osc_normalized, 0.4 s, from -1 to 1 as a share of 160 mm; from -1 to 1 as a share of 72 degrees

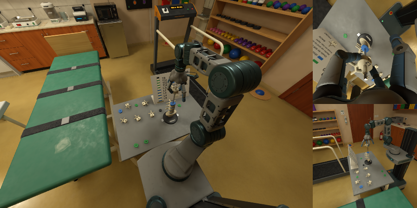R 440 -179 362, 0 0 -100, -4 100 0, 39, tips 0 -27 157, 97 0 155, 0 30 157, -97 0 156. Base. Head -22 52. Camera 10 135 858, 58 -23 -78, -37 -93 0

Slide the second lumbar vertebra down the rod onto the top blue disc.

[0.003, 0.000, -0.122, 0.000, 0.000, 0.000, 0.70, 0.000, 0.000, 0.000, 0.000, 0.000, 0.000, 0.000, 0.000, 0.000, 0.000, 0.000, 0.000, 0.000, 0.000, 0.000, 0.000, 0.000]
